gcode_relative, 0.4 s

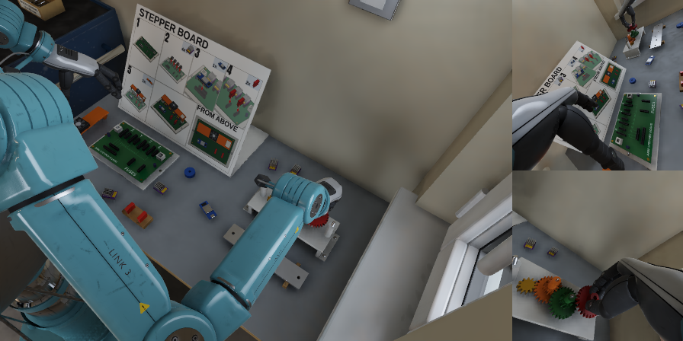R 296 -594 114, 4 -4 -100, 85 -52 5, 11, tips 15 32 125, 22 57 125, 4 58 125. L 367 -15 180, 0 0 -100, -59 80 0, 96, tips 15 12 123, 21 -106 124, 4 -106 125. Base. Camera -120 -539 786, 57 12 -81, 31 -95 7

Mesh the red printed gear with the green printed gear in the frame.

T1 G91 G1 X-0.4 Y-0.2 Z-5.8 A0.0 B0.0 C0.0 S0.0
